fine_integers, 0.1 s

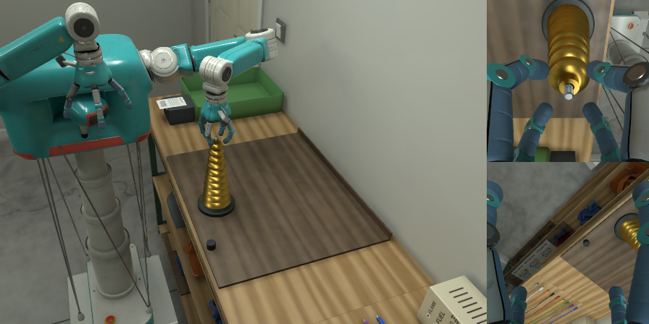R 351 51 451, 0 0 -100, 0 100 0, 126, tips 0 -73 123, 72 0 123, 0 72 123, -72 0 123. L 299 366 274, 0 0 -100, 71 -71 0, 47, tips 0 30 123, 30 0 123, 0 -30 123, -30 0 124. Base. Camera 1346 36 998, -75 30 -60, 35 94 3
35129,5130,45063,-18,-31398,6,12610,0,-7259,12320,7239,0,12327,0,7240,12327,-7238,0,12328,29885,36622,27398,29013,12042,-21,4659,0,3007,12287,3011,0,12270,0,-2992,12334,-2956,0,12359,0,0,0

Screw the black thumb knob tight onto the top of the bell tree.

35116,5122,45068,-18,-31407,5,12610,0,-7253,12323,7235,0,12329,0,7235,12329,-7235,0,12329,29860,36539,29125,29017,12040,-24,4649,0,3017,12285,3098,0,12284,0,-3003,12344,-2969,0,12354,-3,0,0
